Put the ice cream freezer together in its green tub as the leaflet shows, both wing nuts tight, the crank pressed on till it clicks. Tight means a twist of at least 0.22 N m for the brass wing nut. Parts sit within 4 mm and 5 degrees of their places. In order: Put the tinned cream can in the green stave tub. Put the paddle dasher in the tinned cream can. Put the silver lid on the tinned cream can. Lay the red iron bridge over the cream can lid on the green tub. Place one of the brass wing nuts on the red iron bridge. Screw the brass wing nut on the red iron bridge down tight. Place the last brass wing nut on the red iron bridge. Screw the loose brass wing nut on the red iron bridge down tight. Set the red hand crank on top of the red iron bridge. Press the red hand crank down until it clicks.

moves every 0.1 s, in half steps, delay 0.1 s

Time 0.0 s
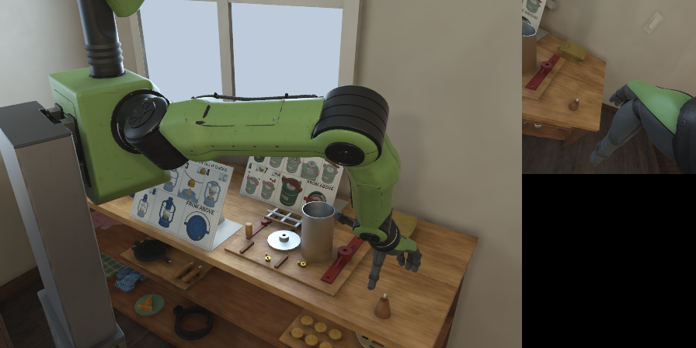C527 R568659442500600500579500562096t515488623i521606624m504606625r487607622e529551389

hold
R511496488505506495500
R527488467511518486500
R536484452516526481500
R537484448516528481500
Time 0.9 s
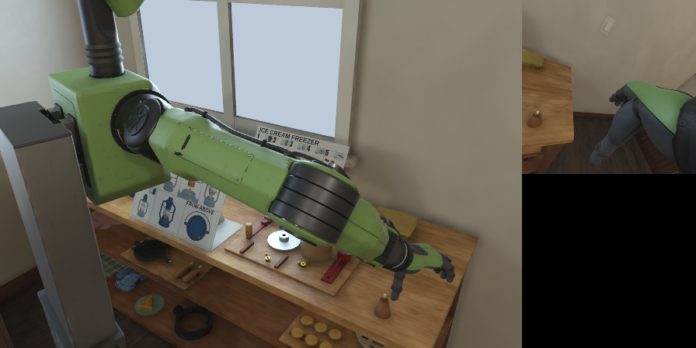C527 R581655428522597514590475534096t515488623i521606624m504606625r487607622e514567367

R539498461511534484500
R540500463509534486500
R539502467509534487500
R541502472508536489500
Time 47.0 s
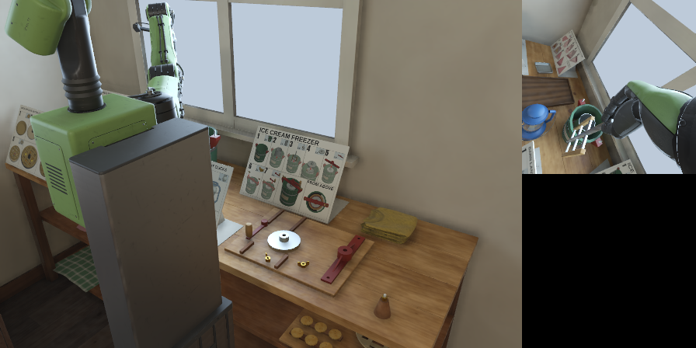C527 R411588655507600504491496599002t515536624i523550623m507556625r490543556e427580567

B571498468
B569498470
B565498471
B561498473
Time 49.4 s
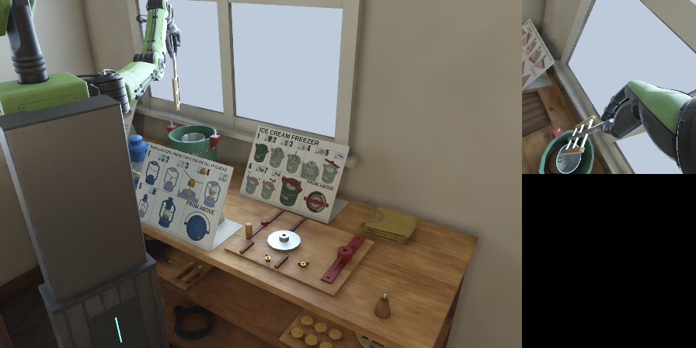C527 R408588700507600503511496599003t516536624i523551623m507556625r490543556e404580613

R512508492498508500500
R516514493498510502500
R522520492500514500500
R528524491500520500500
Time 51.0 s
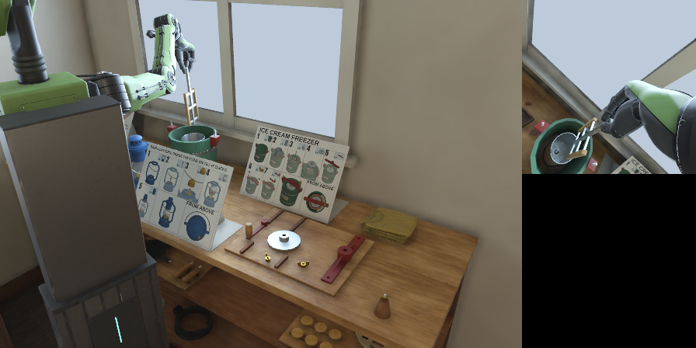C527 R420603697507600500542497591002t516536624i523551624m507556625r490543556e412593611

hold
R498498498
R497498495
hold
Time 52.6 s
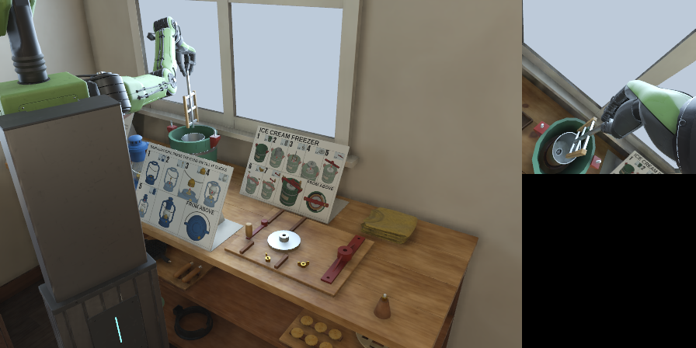C527 R420606696505600500548498587002t516536624i523551624m507556625r490543556e412595610

R498550500500514500500
R500558498500514498500
R500560498500512498500m498489495
R500558498500512500500
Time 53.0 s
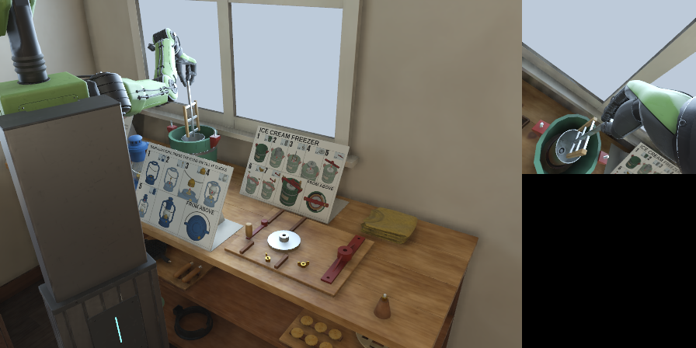C527 R420618696504600500556498582002t516536624i523551624m507556625r490543556e413600609

R500558500500510500500
R500560500500508500500
R500560500500508500500
R498560498500506500500
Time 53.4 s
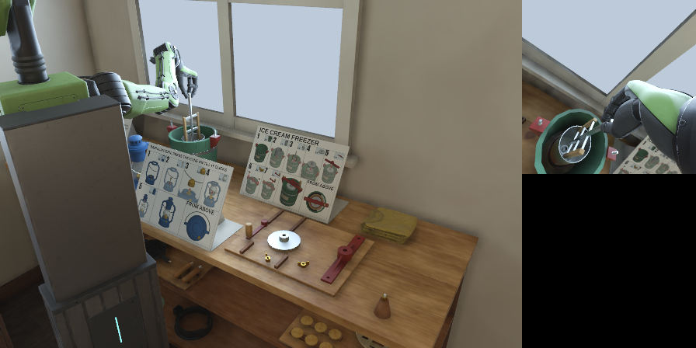C527 R420631697504600499562498578002t516536624i523551624m506555625r490543556e413606607

R498554498500504500500
R498546498500504500500
R500538498
R500532498
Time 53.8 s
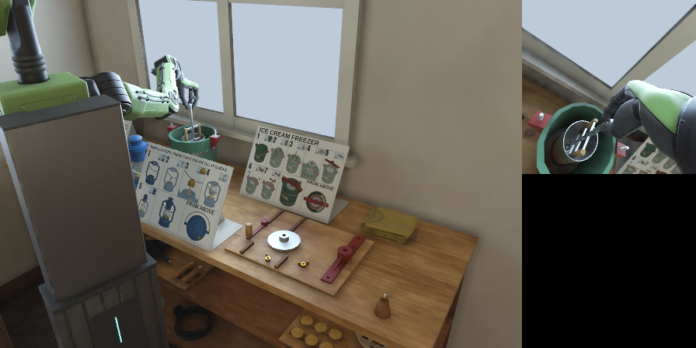C527 R420643697504600499565498576002t516536624i523551624m506555625r490543556e413610606

R500526498
R500520500
R498512498
R498506498t497512496i500499499m500490495
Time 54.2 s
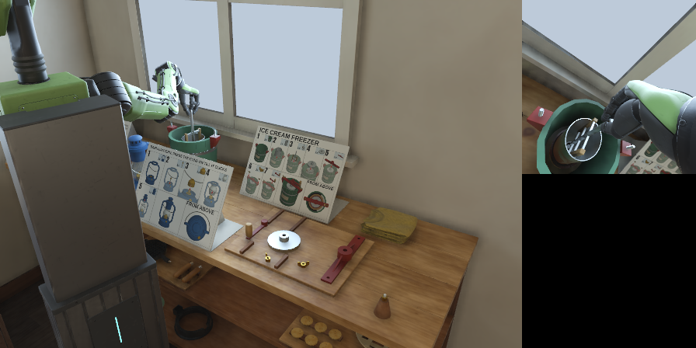C527 R421649697504600499565498576002t516536624i523551624m506555625r490543556e413613605

hold
hold
hold
hold
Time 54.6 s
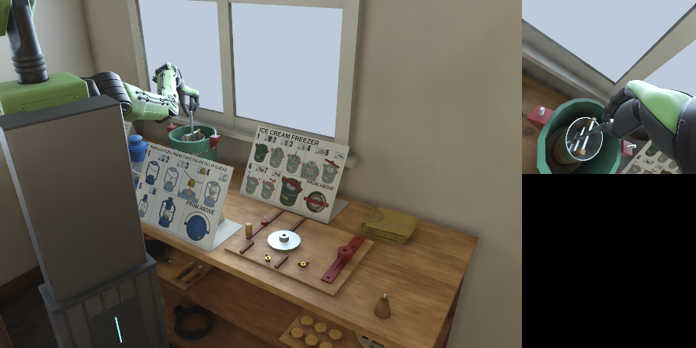C527 R420649697504600499565498576002t515536624i523550623m507556625r490543556e413613605

hold
hold
hold
R501506494502504500500
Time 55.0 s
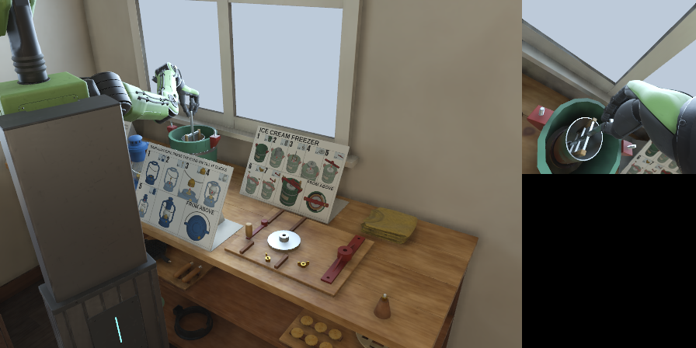C527 R420649697504600499565498576002t515536624i523550623m507556625r490543556e413613605

R504518491502506500500
R504526493500506500500
R501528496
R500524498500500500500
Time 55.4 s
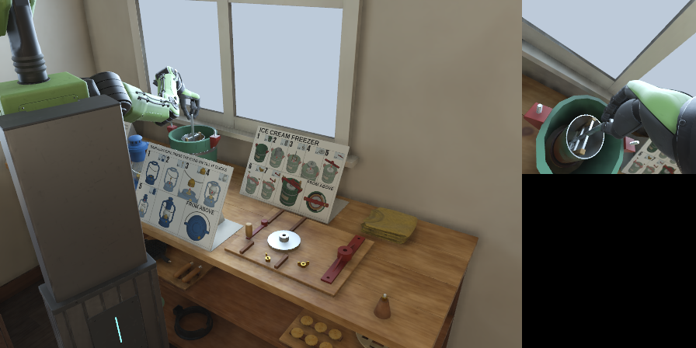C527 R421654695504600499568498574002t515536624i523550623m507556625r490543556e413615604

R498518498
R500514498
R500512498
R500506498
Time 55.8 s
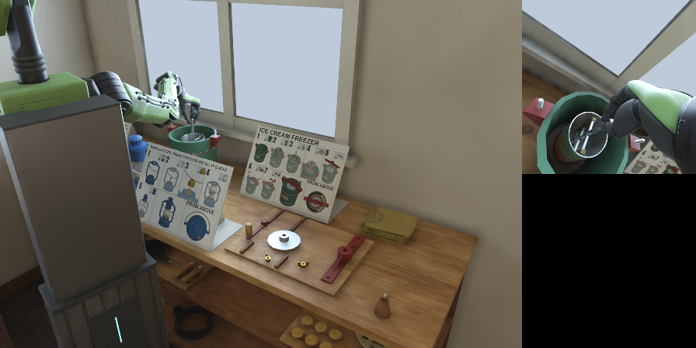C527 R421658695504600499567498574002t515536624i523550623m507556625r490543556e413616603

hold
Rt497513496i500501501m498489494
hold
R498498500t498510497m499492496
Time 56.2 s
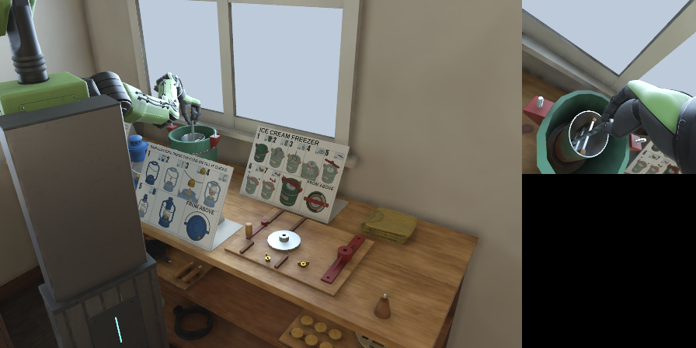C527 R421659695504600499567498574002t515536624i523551623m506556625r490543556e413617603

Rt499503499i500499499m501497498
Rt500498500i500500499m502501500
Rt500497500i500502499m501502500
Rt500496500i500504500m501503500
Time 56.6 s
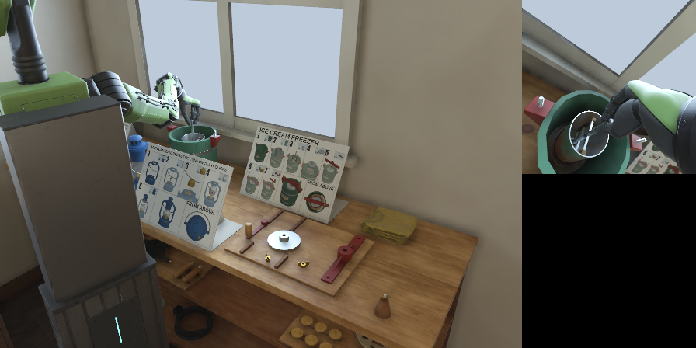C527 R421659695504600500567498574005t515534625i523551623m507557626r490543556e413617603

Rt500496500i500505501m500504500
Rt500489500i501514502m500512500r500498504
Rt500487500i501519502m499516500r500499505
Ri501517502r500499505
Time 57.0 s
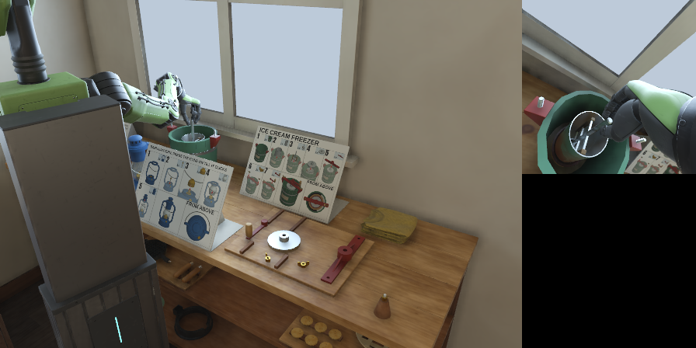C527 R421659695504600500567498574021t515527625i524560624m507565626r490542558e413617603

Ri500510501r500499506
Ri500504500m500502500
Rr500499504
R500500500i500501500
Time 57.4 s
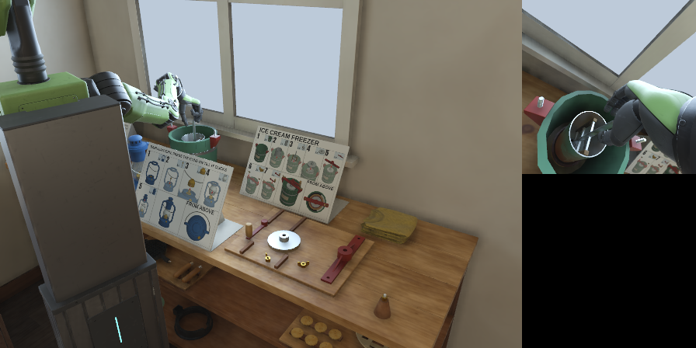C527 R421659695504600500567498574041t515519625i524574625m506576626r490541564e413617603

hold
hold
hold
R500458500
R495420497500502500500
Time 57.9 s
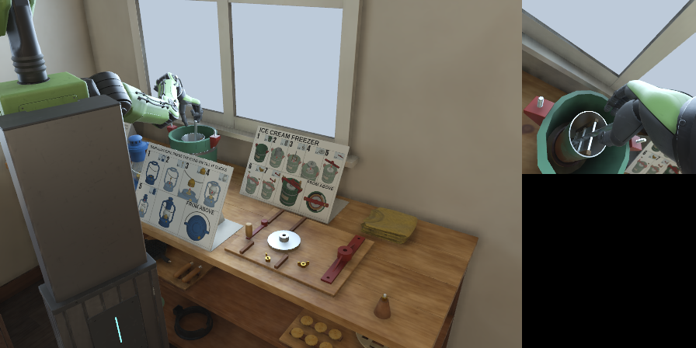C527 R421658695504600499567498574041t515519625i524575626m506575626r490541566e413617603

R474424478500504500500
R450458457500504498500
R436502444500504498500
R437536440500504498500
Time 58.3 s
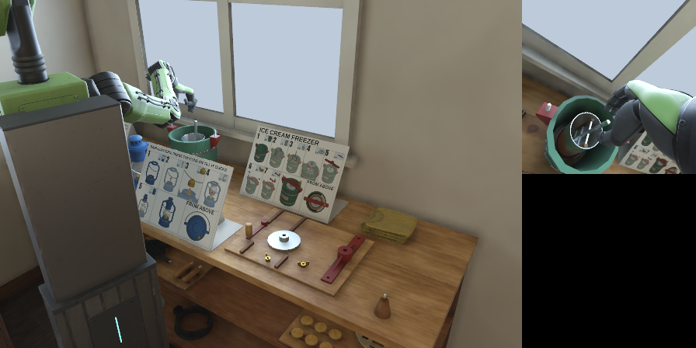C527 R414645690505600501569496572041t515519625i524575626m506575626r490541566e414617603

R443560439500500498500
R452566445502498500500
R470546465
R488518487
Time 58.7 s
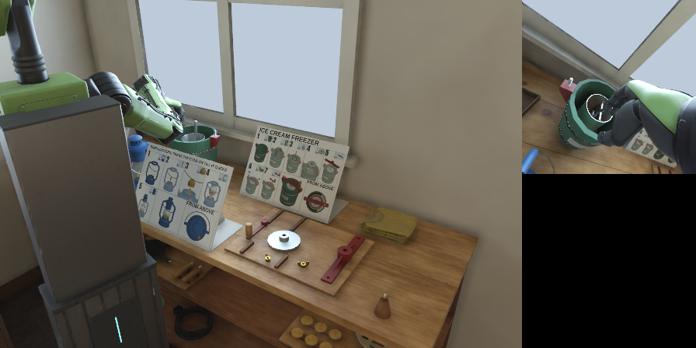C527 R404657678506600502569495572041t515519625i524575626m506575626r490541566e416628595

R496502499
hold
hold
hold
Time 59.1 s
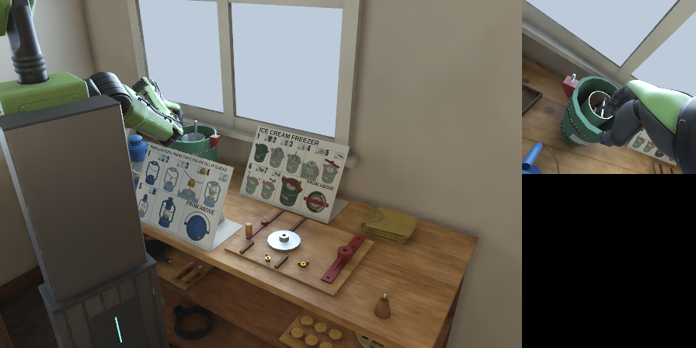C527 R403658677505600502569495572041t515519625i524575626m506575626r490541566e416630594

R500500500
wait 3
R500500500 B497500497
B489500487
B477501473
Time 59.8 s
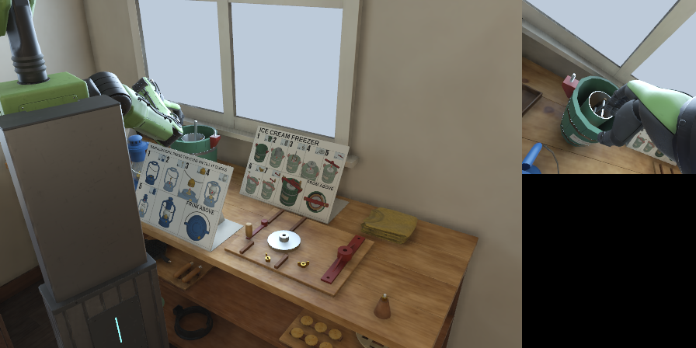C527 R404658677505600502569495572041t515519625i524575626m506575626r490541566e417630594

R507496495 B464501459
B453502448
R506496493 B444503439
R503496496 B438504430
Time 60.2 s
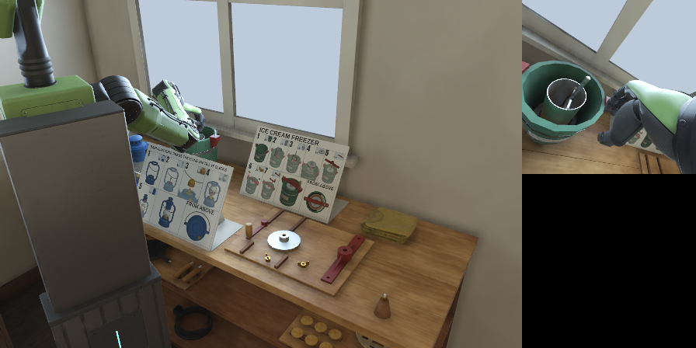C527 R432658662506600501577495564041t515519625i524575626m506575626r490541566e436630578

B435504428
B434504427
R498500498500500500500 B436504428
B440504431
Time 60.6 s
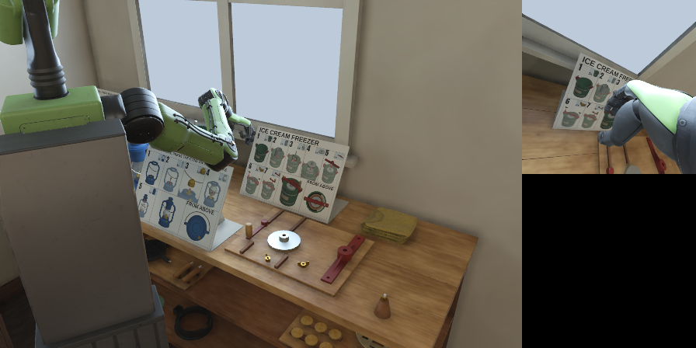C527 R483658624506600500588495546041t515519625i524575626m506575626r490541566e469630541

B446503439
R495500503 B454503450
B465502462
R495500503 B477501476
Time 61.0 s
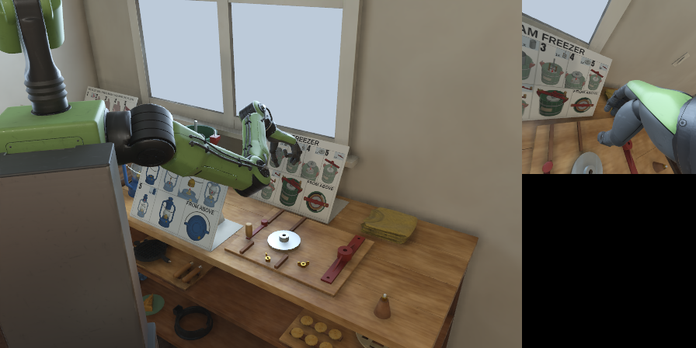C527 R520658582505600499595495529041t515519625i524575626m506575626r490541566e490630503

R495502505 B490501491
R494502507
R496502507
hold
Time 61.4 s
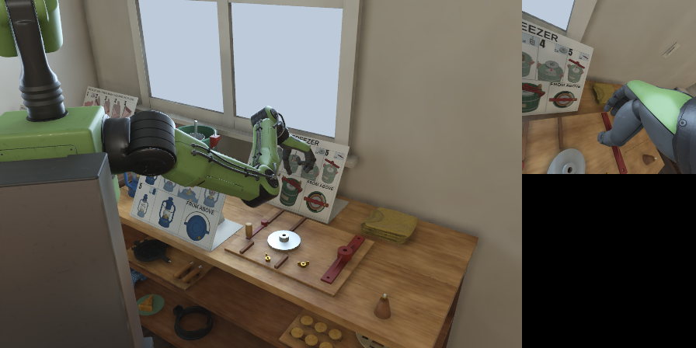C527 R527658571505600499597495525041t515519625i524575626m506575626r490541566e494630494

hold
hold
hold
hold
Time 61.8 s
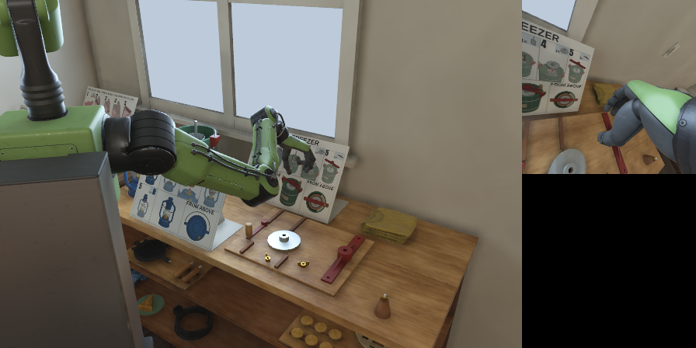C527 R527658571505600499597495525041t515519625i524575626m506575626r490541566e494630494

R489546496498496500500t500497500i500503500m500502500
R480592486498492502500t500492500i500508500m500507500
R476614477498490502500
R474610476500488502500
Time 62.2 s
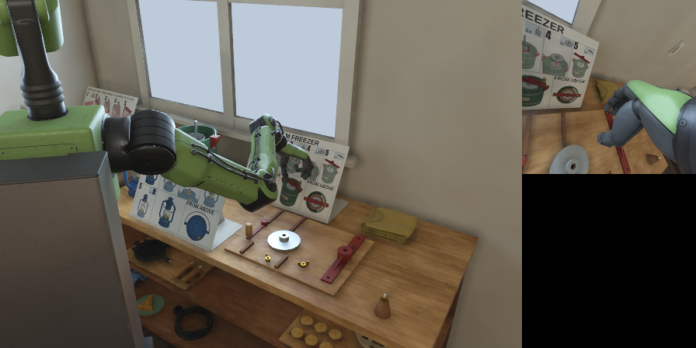C527 R525667570505600498596496528046t515516625i524578626m507578626r490541566e493634491

R473610474501488504500
R471610472501488504500
R470608467503488505500
R470598467505488505500
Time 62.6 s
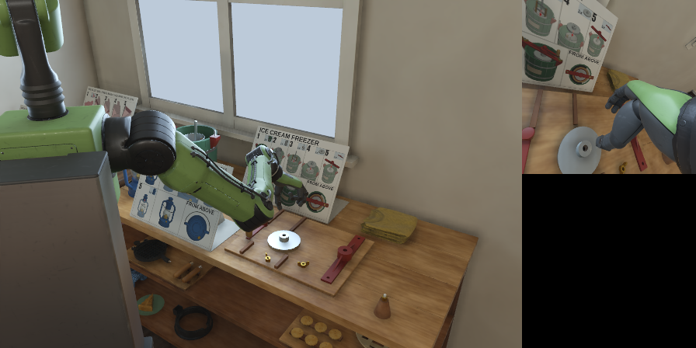C527 R520690565503600498593498536056t515511625i524583626m507582626r490541566e490642482

R482562478503492505500
hold
R498502502
hold
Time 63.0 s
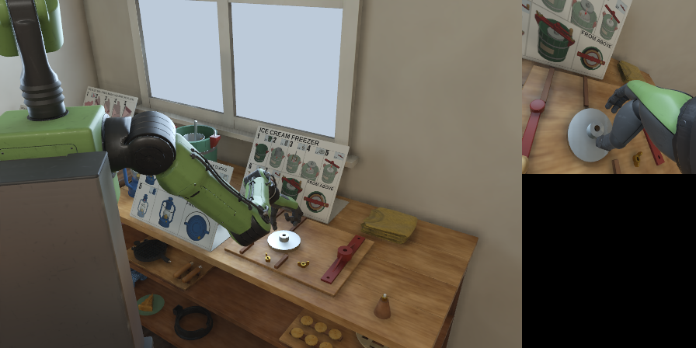C527 R516704560500600500591500542056t515511625i524583626m507582626r490541566e489646475

hold
hold
R500520500500492500500
R500542500500482500500
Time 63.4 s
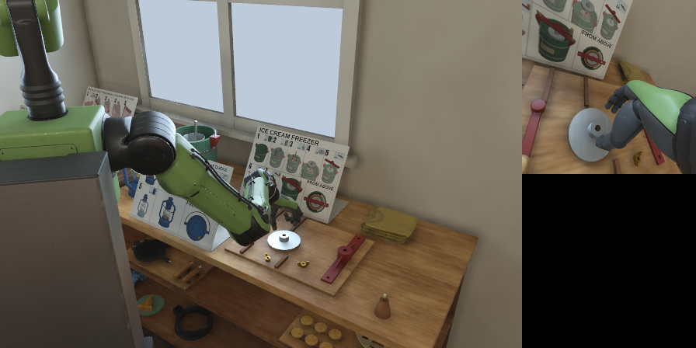C527 R515704560500600500591500542057t515511625i524583626m507582626r490541566e488647475

R498550498500480500500
R500542498500484500500
R500532500500488500500
R500524500502492500500
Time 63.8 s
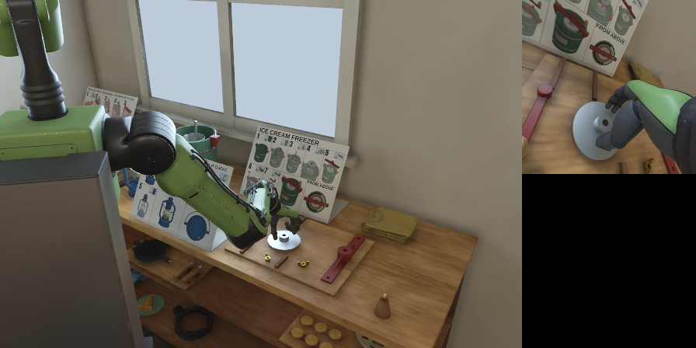C527 R516714560500600499585500553057t515511625i524583626m507582626r490541566e487648474

R500512500502496500500
R500504498500498500500
hold
hold
Rt500506500i500495500m500494500
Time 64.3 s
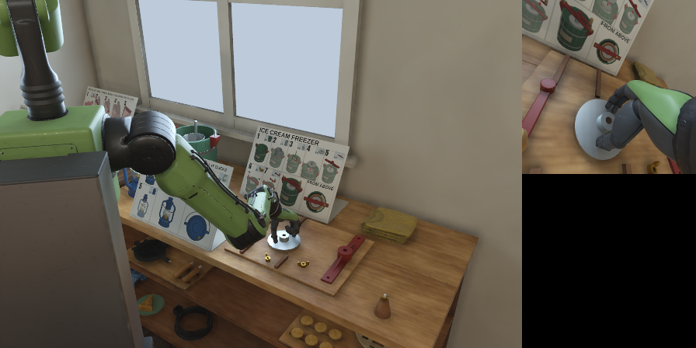C527 R515716560500600500583500556057t515511625i524583626m507582626r490541566e486649474

hold
Rt500506500i500495500
Rt500505500i500495500m500494500
Ri500495500m500494500
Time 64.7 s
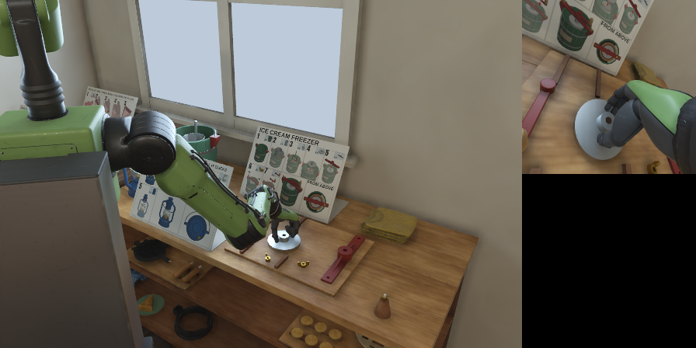C527 R516716560500600500583500556045t515517625i524578626m506577626r490541566e486649474

Rt500504500i500495500m500494500
Rt500504500i500494500m500494500
Rt500504500i500494500m500494500
Rt500505500i500494500m500494500
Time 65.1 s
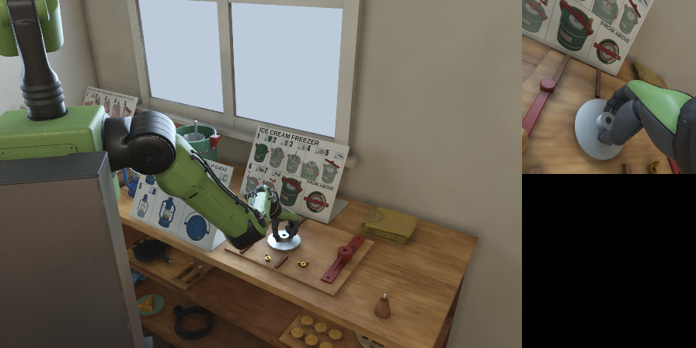C527 R516716560500600500583500556034t515521625i524571626m506569626r490541566e486649474

Rt500505500i500494500m500494500
Rt500501500i500494500m500499499
Rt500508498i499496499m500495498
Rt502522494i498491497m499490495r500500498
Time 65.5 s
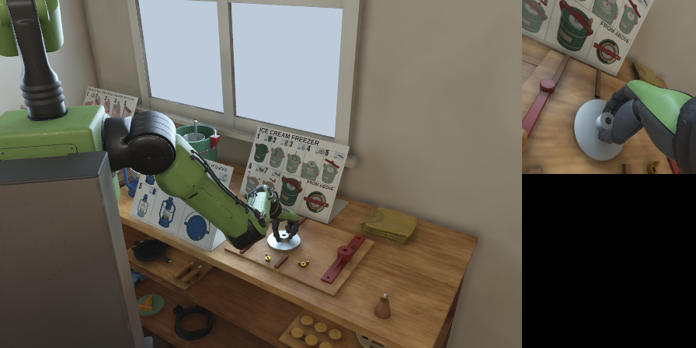C527 R516716560500600500583500556029t515522625i524566626m507566626r490541566e486648474

Rt503535487i497486494m499484493r500500497
Rt504536486i498483494m499483492
Ri498482494m499483493r500500497
Rr500500497
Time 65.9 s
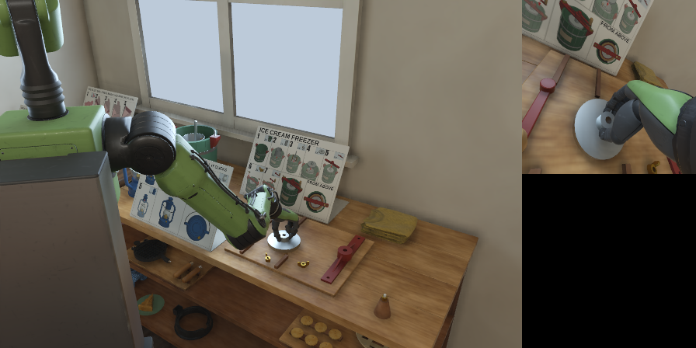C527 R516716560500600500583500556025t515525624i524566625m506565625r490541563e486649474

hold
Rr500500497
hold
hold
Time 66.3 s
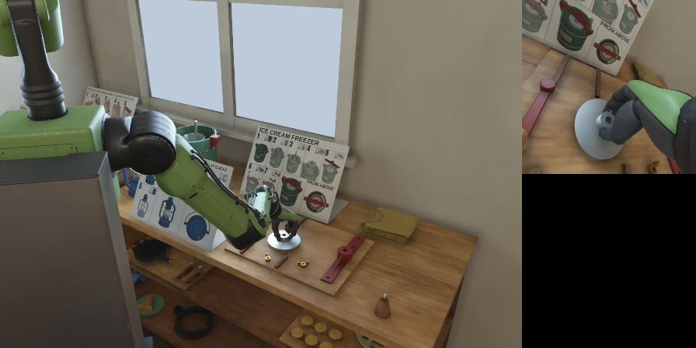C527 R516716560500600500583500556025t515526624i524566625m505565625r490541559e486649474

R500500502t503534487r500501498
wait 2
R498500502r500501499
hold
R498492502500502500500
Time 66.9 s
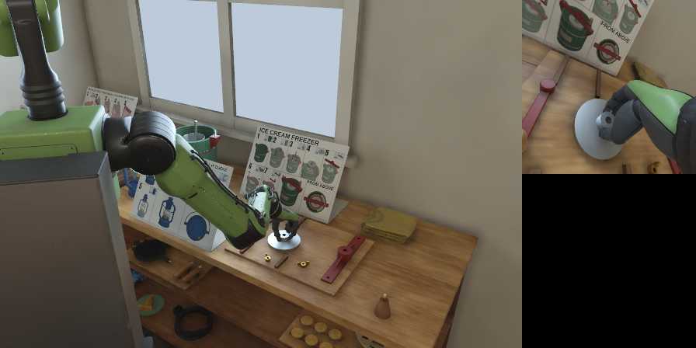C527 R516716560500600500583500556024t515526624i524566625m505564625r490542557e486648474

R498458500500514500500
R502420502500528500500
R509398516500532498500
R516396530500530498500
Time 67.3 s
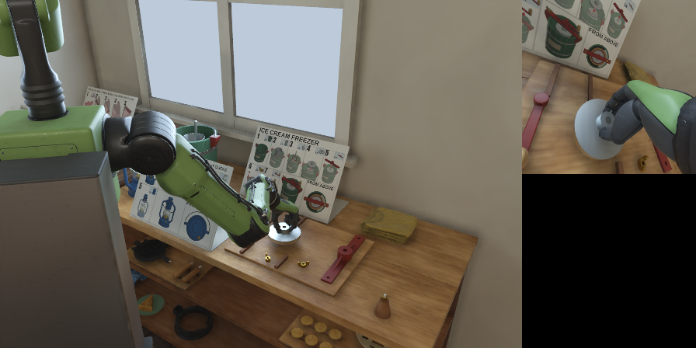C527 R516705560500600500590500545024t515526624i524566625m505564625r490542556e488647474

R525398538498524498500
R530402541498518500500
R534402542498514500500
R533402539500510500500
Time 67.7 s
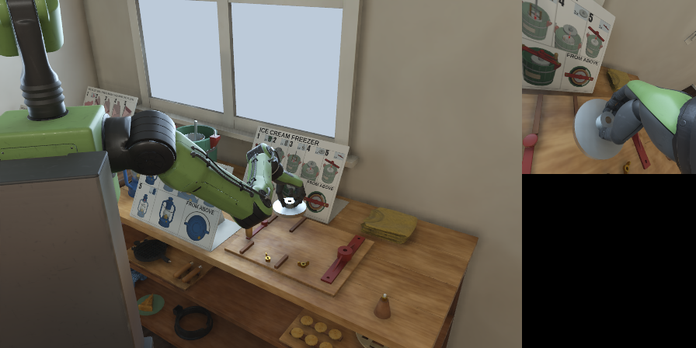C527 R521684569501600500596499530024t515526624i524566625m505564625r490542556e490641485

R534400535500506500500
R534400533500504500500
R534398532500500500500t502534487i497481494r500501499
R535398528500498500500
